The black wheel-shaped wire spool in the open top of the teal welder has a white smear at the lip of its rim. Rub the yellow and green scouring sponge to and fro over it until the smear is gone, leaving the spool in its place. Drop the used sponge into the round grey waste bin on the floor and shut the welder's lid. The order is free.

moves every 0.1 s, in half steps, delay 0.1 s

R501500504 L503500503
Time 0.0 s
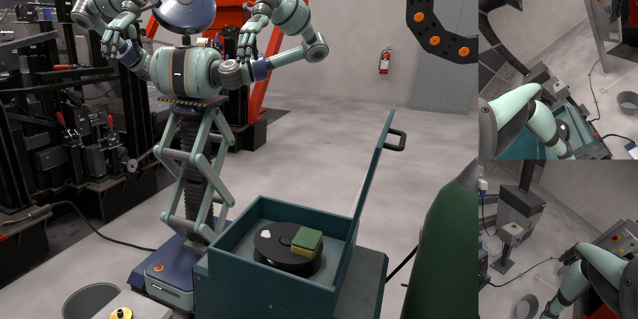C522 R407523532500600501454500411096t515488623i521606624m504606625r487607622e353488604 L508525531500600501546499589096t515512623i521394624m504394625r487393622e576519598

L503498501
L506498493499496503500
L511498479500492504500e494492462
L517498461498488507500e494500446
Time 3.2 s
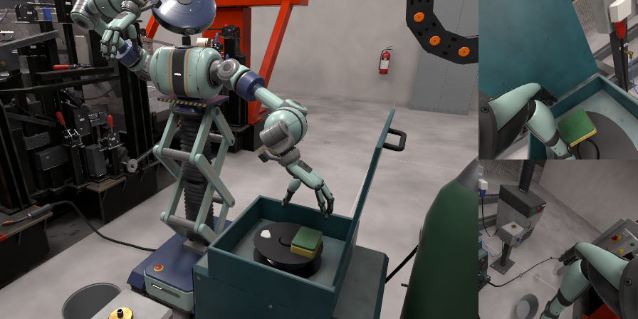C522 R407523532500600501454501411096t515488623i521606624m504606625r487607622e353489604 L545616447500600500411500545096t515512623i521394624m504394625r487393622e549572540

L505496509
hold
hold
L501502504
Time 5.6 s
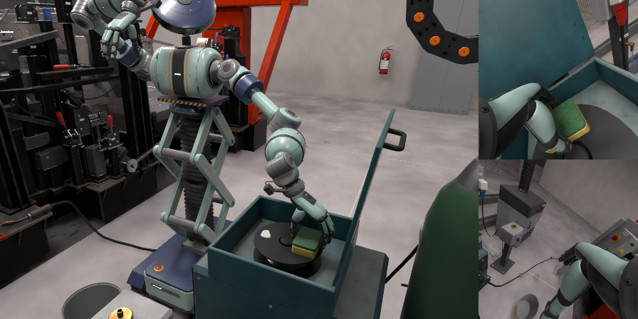C522 R407523532500600501454501411096t515488623i521606624m504606625r487607622e353489604 L549637443500600500411500546061t515492625i521416626m504416625r488416622e543580540

Lt500491500i500511500m500511500r500511500
L500494506t500491500i500506500m500505500r500505500
L492478512t500503500i500505500m500505500r500505500
L477464518t500493499i500506499m500503499r500505500
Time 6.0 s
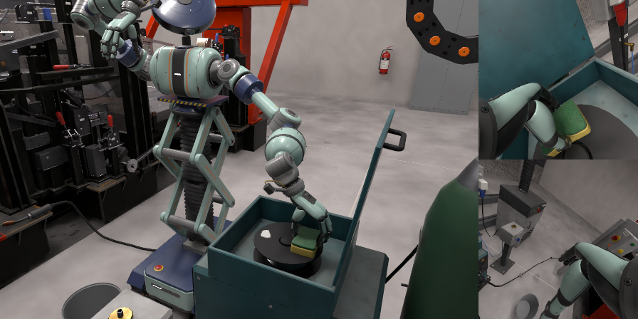C522 R407523532500600501454501411096t515488623i521606624m504606625r487607622e353489604 L548636444500600500411500546052t516490625i521423626m504424626r488424622e544579540

L457462527t501475496i500516497m500509498r500506500
L441468536t503455488i499524493m500512496
L430484542t504452484i499527491m500516495r500505500
L427498543t503462486i499523493m500516496r500508500
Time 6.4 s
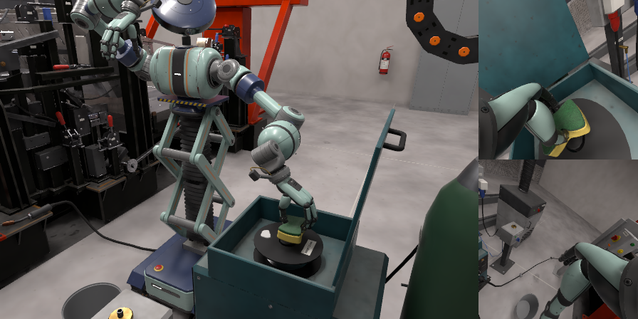C522 R407523532500600501454501411096t515488623i521606624m504606625r487607622e353488604 L536629451500600499411500546021t517470622i520435624m504432624r487429622e547579542

L434516540t501478492i500518495m500512498r500510500
L448528531t499487496i501514497m501509499r500510499
L466532522t498493498i501511498m501507499r500509499
L482530514t498495500i500509499m500506500r500508499
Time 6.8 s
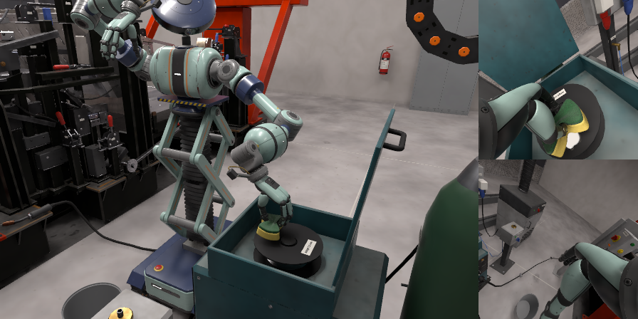C522 R407523532500600501454501411096t515488623i521606624m504606625r487607622e353489604 L523635457500600500411500546021t517474623i521437625m504437625r487438623e545584544

L495518508t498495499i500507499r501507499
Lt498494499i500506499r501506499
Lt498492499r501506499
Lt498492499i500505499
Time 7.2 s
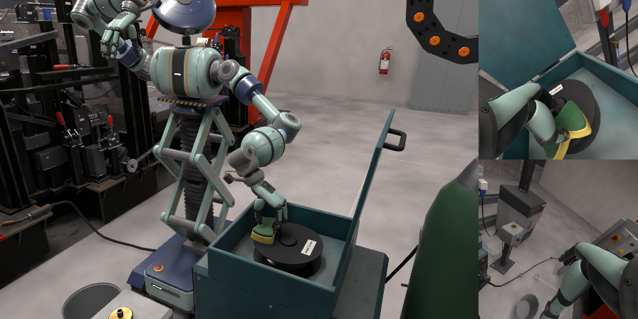C522 R407523532500600501454501411096t515488623i521606624m504606625r487607622e353489604 L523637458500600500411500546027t517480625i521437626m503439625r487441623e544585544

L502502506t499492499m501503500
L516502520t499491499i500504499
L535502540500502500500t499491499
L527502520t498491499m500502499
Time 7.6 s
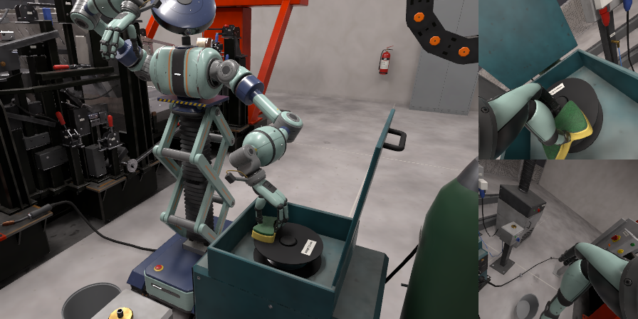C522 R407523532500600501454501411096t515488623i521606624m504606625r487607622e353489604 L527637462500600500412500547031t517483626i521437626m504439626r487442623e549583547

L498504477
L476506449502498499500
L469506441
L487504477t499490499
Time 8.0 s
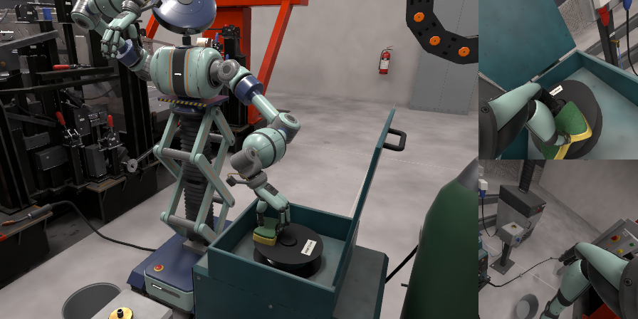C522 R407523532500600501454500411096t515488623i521606624m504606625r487607622e353489604 L523638453500600501411500546032t516485625i521437626m504439626r487442623e540586541

L513502529
L531502559
L536502565i500504499
L518504530
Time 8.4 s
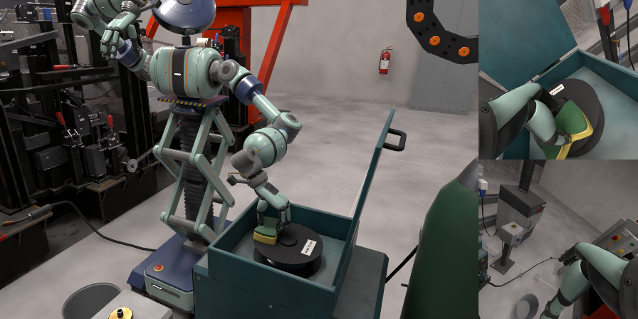C522 R408523533500600501454500411096t515488623i521606624m504606625r487607622e353488604 L527638461500600500411500546032t518485626i521437626m504439626r487442623e548584547

L489506478500500500500
L472508449
L468506444
L486504480
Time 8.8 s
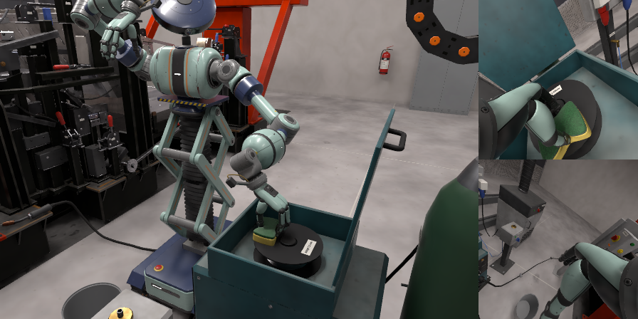C522 R407523532500600501454501411096t515488623i521606624m504606625r487607622e353489604 L523638452500600501411500546033t515485625i521437626m504439626r487442623e539587541

L513504529
L531504559
L538504565
L518506530
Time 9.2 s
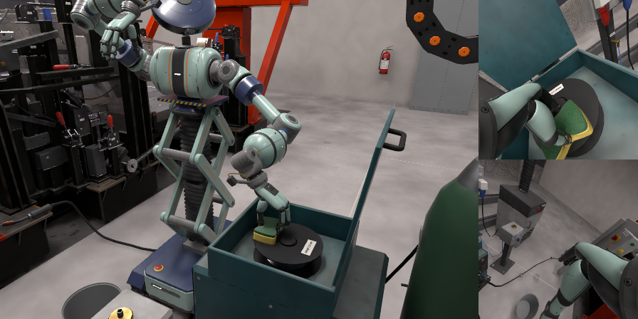C522 R407523533500600501454501411096t515488623i521606624m504606625r487607622e353489604 L527638461500600500412500547033t518486626i521437626m504439626r487442623e548585547

L490508480
L473508453
L468508446
L488506479
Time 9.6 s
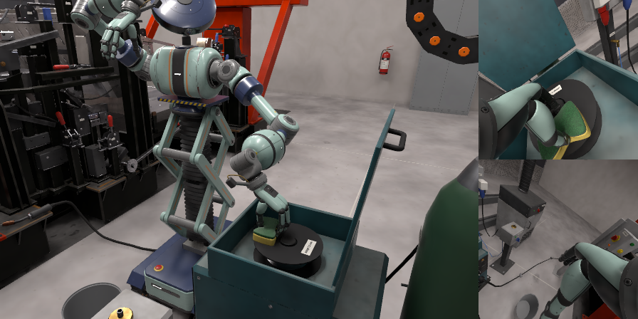C522 R407523532500600501454501411096t515488623i521606624m504606625r487607622e353489604 L523639453500600501411500546033t515486625i521437626m504439626r487442623e539588541

L513504527
L531504557
L536504565r500503499
L519506531
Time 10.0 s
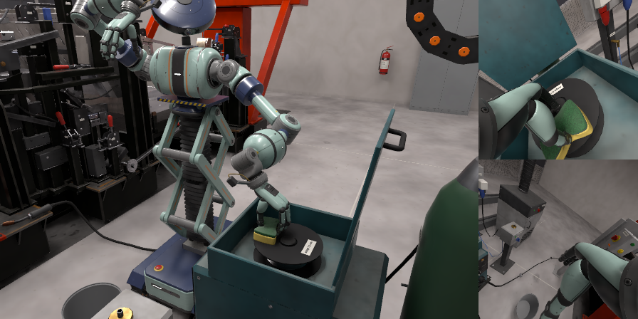C522 R407523532500600501454501411096t515488623i521606624m504606625r487607622e353489604 L527639461500600500412500547033t518486626i521437626m504439626r487443623e548586548

L490508480
L469508454
L458508447
L473506485
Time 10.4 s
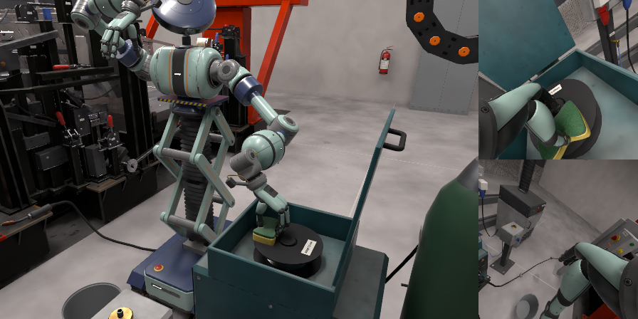C522 R407523532500600501454501411096t515488623i521606624m504606625r487607622e353489604 L522639453500600501411500546033t515486625i521437626m504439626r487442623e538588542

L497504536
L515506567
L522506573
L509506535
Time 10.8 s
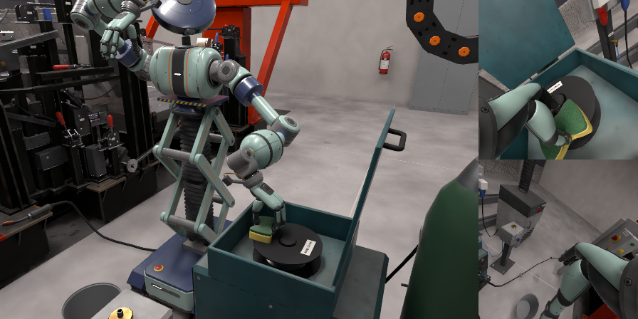C522 R407523533500600501454501411096t515488623i521606624m504606625r487607622e353489604 L523639463500600500412500547033t518486626i521437626m504438626r487442623e547588548

L486508482
L471510451
L468508444
L485506478
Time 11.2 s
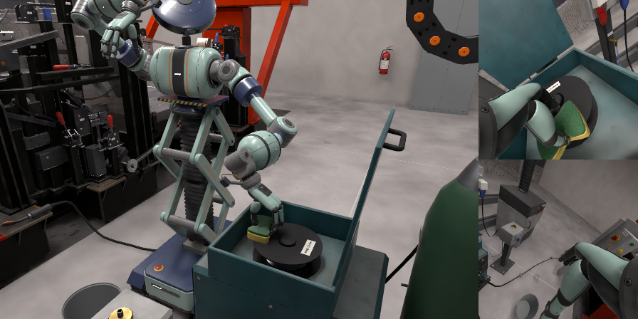C522 R407523533500600501454500411096t515488623i521606624m504606625r487607622e353489604 L518639455500600501411500546033t515486625i521437626m504438626r487442623e537590542

L513504529
L531506559
L536506565
L518506530
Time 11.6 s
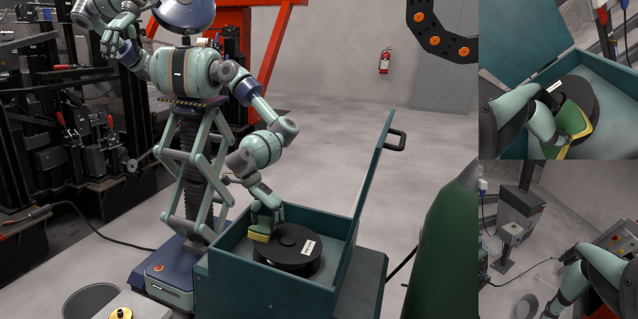C522 R407523533500600501454501411096t515488623i521606624m504606625r487607622e353489604 L522639463500600500412500547033t518486626i521437626m504438626r487442623e546589548

L491508482
L473510453
L468508444
L487506477
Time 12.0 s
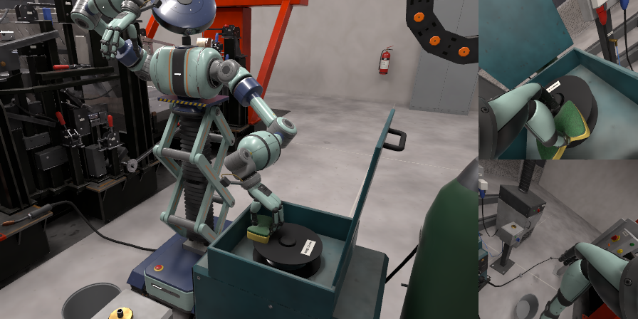C522 R407523533500600501454500411096t515488623i521606624m504606625r487607622e353489604 L518639455500600501411500546033t515486625i521437626m504438626r487442623e537590542

L512506525
L531504557
L536506565
L519506531
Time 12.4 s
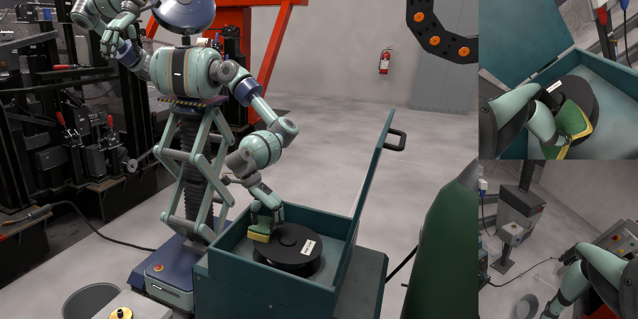C522 R407523532500600501454501411096t515488623i521606624m504606625r487607622e353489604 L522639463500600500412500547034t518486626i521437626m504438626r487442623e546590548

L491508482
L475510452
L468508444
L485506478
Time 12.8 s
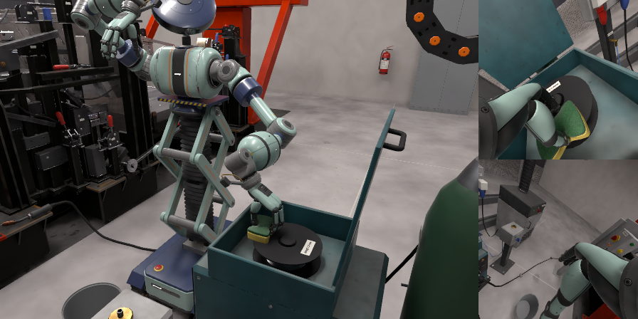C522 R407523533500600501454500411096t515488623i521606624m504606625r487607622e353489604 L519639455500600501411500546033t515486625i521437626m504438626r487442623e537591542

L512506525
L531506557
L537506567
L543506561
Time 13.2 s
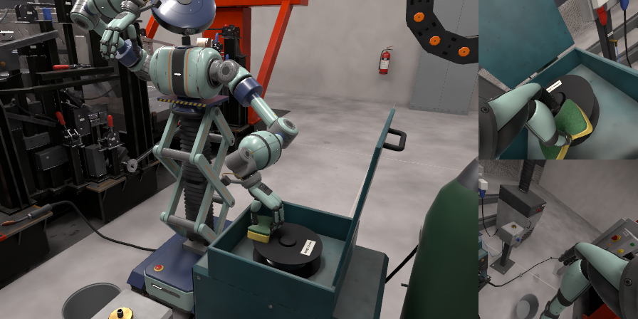C522 R407523533500600501454501411096t515488623i521606624m504606625r487607622e353489604 L523639465500600500412500547034t518486626i521437626m504438626r487442623e545590549

L550506547
L539506530
L521506515
hold
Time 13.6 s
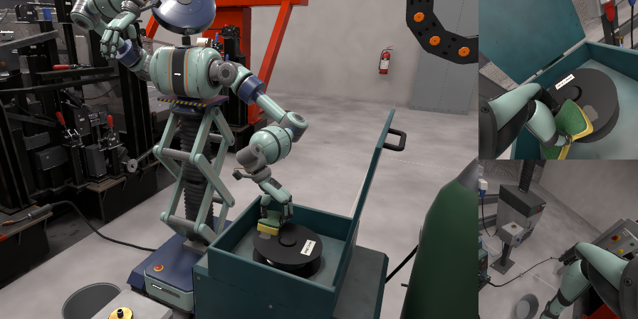C522 R407523532500600501454501411096t515488623i521606624m504606625r487607622e353489604 L529639469499600500412499547034t518486626i521437626m504439626r487443623e553587554

hold
hold
hold
hold
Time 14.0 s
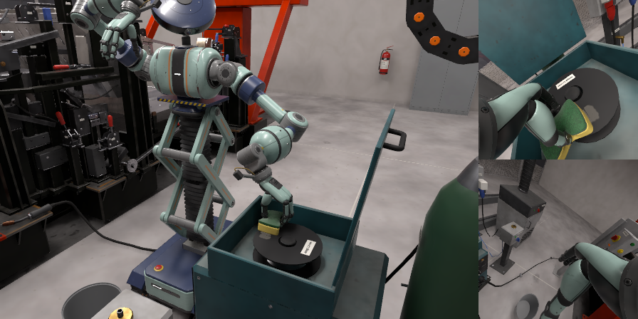C522 R407523532500600501454501411096t515488623i521606624m504606625r487607622e353489604 L529639469499600500411499547034t518486626i521437626m504439626r487443623e553587554

hold
hold
hold
L498508484
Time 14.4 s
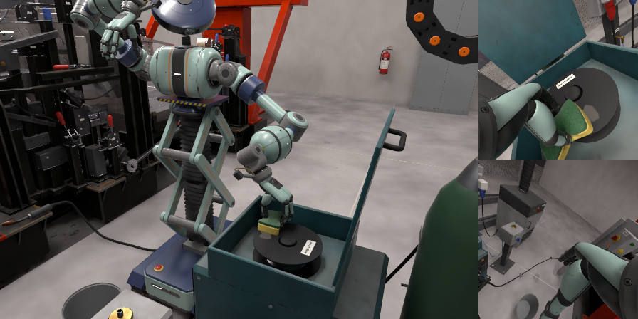C522 R407523533500600501454501411096t515488623i521606624m504606625r487607622e353489604 L529640469500600500411499546034t518486626i521437626m504439626r487443623e553587554

L484508442501500497500
L470508417
L464508417
hold
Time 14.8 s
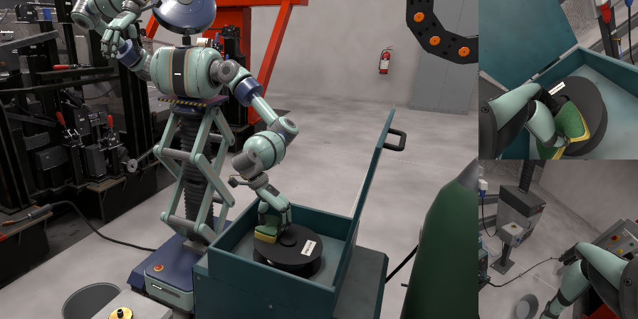C522 R407523533500600501454500411096t515488623i521606624m504606625r487607622e353489604 L524640454501600501411500546033t514487625i521438626m504439626r487442623e538591543

L508504514
L528504551
L536506565
L522506541
